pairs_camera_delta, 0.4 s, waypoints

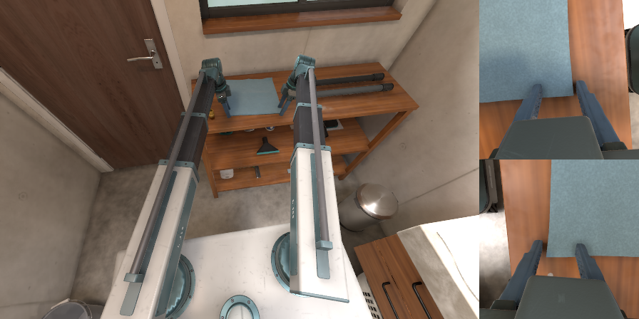R 204 -247 961, -21 52 83, -3 -85 53, 44. L -55 -236 953, 21 51 83, 8 84 -54, 44. Camera 1557, 0 -53 -85

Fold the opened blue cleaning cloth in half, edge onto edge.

R: position x=+0 y=-10 z=+7 rotation rx=-0.1 ry=+0.0 rz=+0.0 grip=-40 | L: position x=-1 y=-10 z=+7 rotation rx=+0.0 ry=-0.1 rz=+0.1 grip=-40
